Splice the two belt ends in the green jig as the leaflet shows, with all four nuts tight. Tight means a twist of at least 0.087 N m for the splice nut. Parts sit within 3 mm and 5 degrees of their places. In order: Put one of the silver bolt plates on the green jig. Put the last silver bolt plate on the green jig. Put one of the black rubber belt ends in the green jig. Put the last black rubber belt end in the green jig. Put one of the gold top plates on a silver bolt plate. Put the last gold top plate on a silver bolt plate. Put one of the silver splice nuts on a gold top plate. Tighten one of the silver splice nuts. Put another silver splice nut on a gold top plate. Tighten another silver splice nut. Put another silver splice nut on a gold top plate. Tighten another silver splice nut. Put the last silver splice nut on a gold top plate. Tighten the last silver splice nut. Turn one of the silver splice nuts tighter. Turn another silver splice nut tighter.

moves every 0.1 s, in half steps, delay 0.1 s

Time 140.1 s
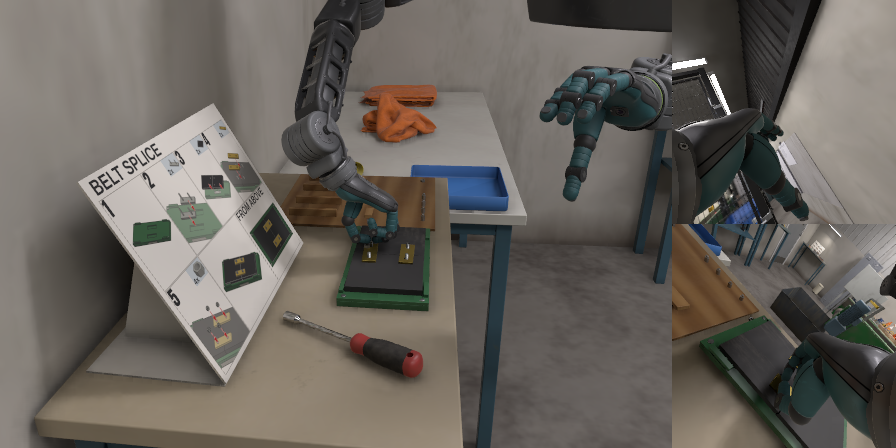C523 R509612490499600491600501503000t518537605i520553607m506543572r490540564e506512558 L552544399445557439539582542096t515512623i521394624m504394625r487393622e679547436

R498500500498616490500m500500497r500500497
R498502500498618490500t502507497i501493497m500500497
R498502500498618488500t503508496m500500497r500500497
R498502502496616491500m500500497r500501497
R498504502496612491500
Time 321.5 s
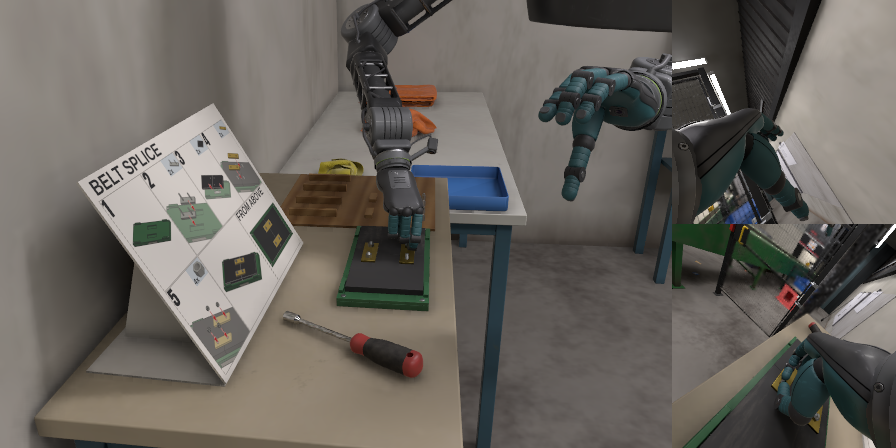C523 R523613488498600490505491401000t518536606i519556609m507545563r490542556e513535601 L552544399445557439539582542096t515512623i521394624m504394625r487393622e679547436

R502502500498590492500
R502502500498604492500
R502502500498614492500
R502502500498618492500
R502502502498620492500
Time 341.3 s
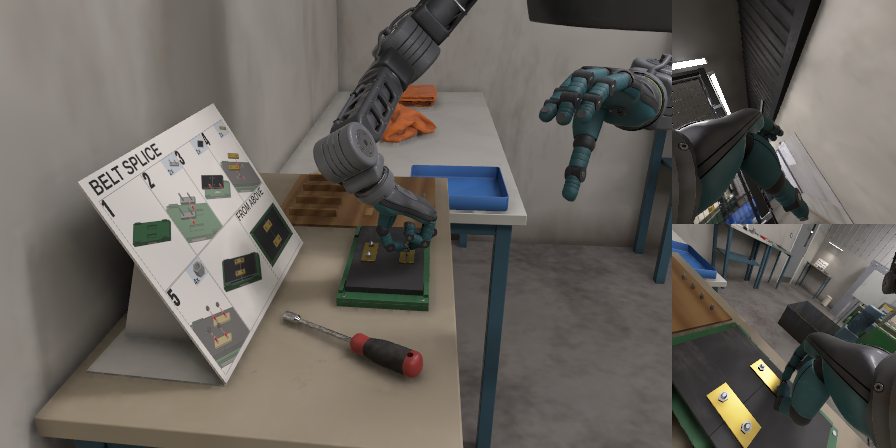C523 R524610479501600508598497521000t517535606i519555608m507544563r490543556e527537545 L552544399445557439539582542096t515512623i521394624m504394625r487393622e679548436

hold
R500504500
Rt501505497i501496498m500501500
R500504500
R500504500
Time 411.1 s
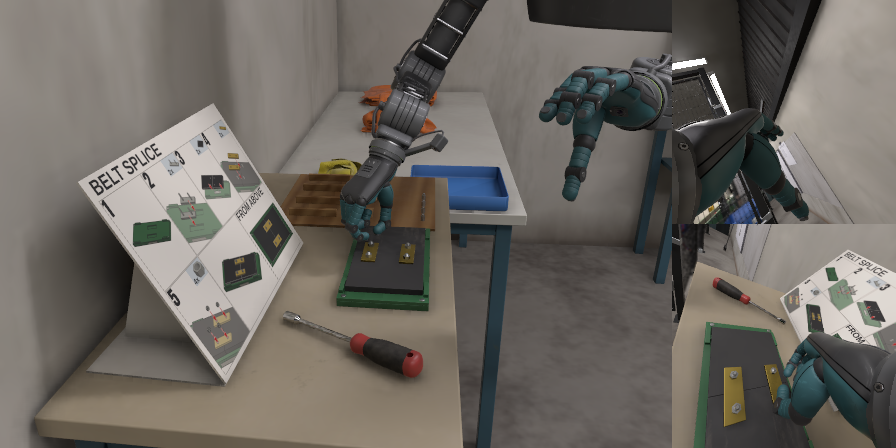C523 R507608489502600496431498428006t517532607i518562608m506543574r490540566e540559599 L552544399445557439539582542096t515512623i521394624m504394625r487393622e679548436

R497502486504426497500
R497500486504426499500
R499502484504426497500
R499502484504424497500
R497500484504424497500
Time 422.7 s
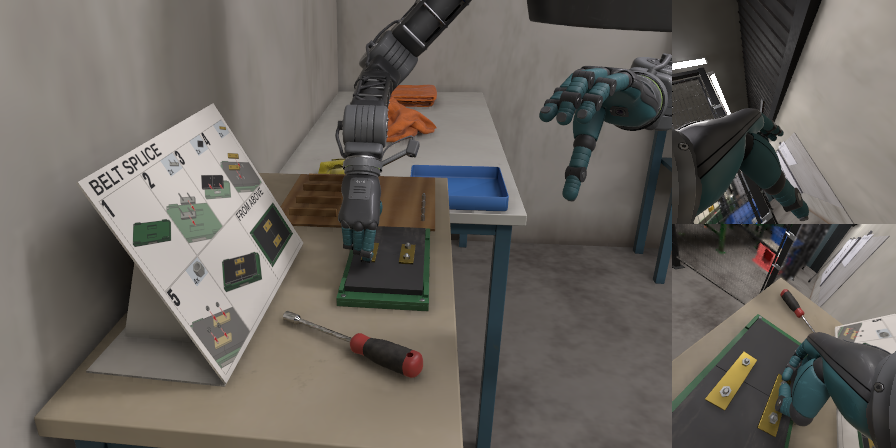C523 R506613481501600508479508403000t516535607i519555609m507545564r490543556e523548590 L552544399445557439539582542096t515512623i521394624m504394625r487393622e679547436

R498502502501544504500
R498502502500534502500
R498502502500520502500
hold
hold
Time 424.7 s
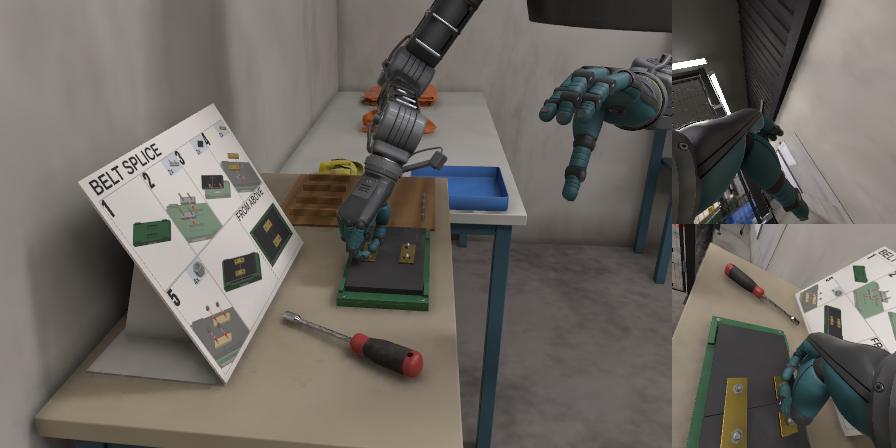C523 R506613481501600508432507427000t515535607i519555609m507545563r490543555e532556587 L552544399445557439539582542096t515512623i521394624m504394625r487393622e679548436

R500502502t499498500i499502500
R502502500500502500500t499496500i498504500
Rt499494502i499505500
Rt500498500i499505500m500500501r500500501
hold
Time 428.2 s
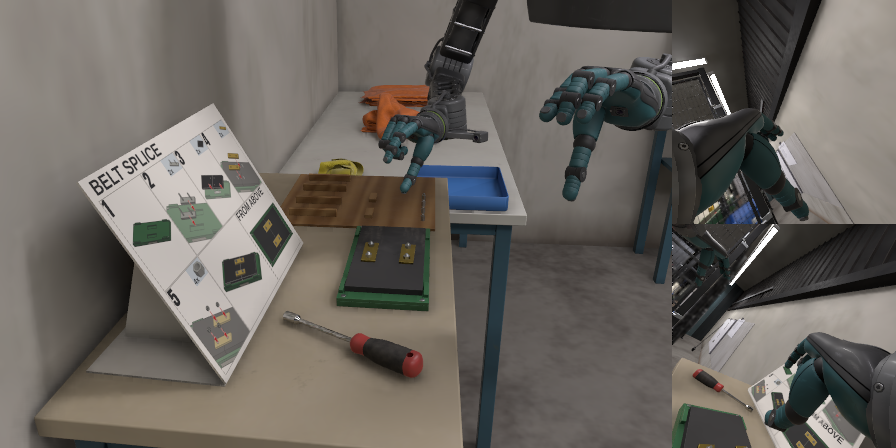C523 R518579491456564438464423447048t515504624i515590624m506544574r490541566e562559624 L552544399445557439539582542096t515512623i521394624m504394625r487393622e679548436

hold
hold
hold
hold
hold
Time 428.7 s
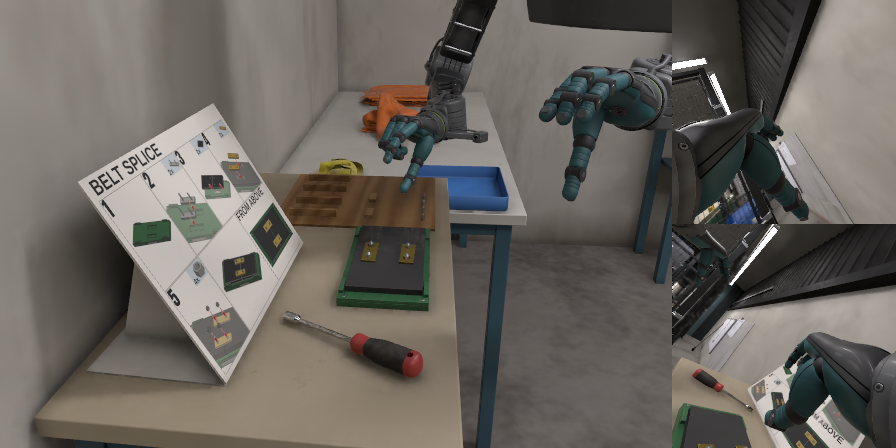C523 R518579491456564438464423447048t515504624i515590624m506544574r490541566e562559624 L552544399445557439539582542096t515512623i521394624m504394625r487393622e679548436

done
